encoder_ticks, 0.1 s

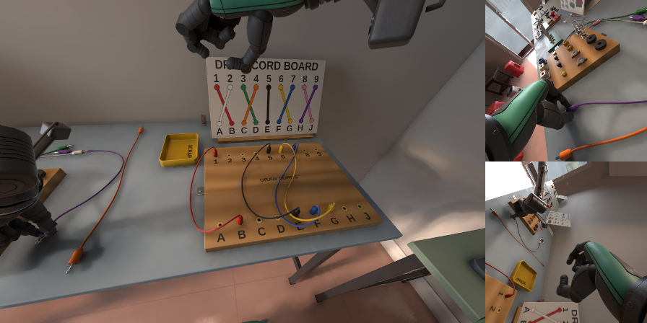R joints -29 122 78 119 118 -37 -31, 500 -36 1102, 56 25 -79, 4 94 33, 13, tips 17 27 107, 17 68 108, 7 43 75, -10 40 66, -21 39 60. L joints 143 67 -130 133 77 -108 148, 416 318 831, 2 -1 -100, -4 -100 0, 0, tips 15 -36 124, 16 -58 126, 7 -44 65, -10 -41 57, -21 -40 52. Torso joints 128. Base. Camera 215 -18 1164, 71 -18 -69, -19 -98 6
1714,3434,2933,3398,3396,1622,1699,13,17,27,107,17,68,108,7,43,75,-10,40,66,-21,39,60,3678,2809,574,3564,2922,817,3733,0,15,-36,124,16,-58,126,7,-44,65,-10,-41,57,-21,-40,52,128,0,0,2048

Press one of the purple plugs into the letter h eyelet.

1713,3434,2933,3397,3396,1622,1698,13,17,27,107,17,68,108,7,43,74,-10,41,66,-21,39,60,3701,2808,603,3546,2909,838,3663,0,16,-47,121,18,-47,122,7,-45,64,-10,-42,57,-21,-40,52,128,0,0,2048
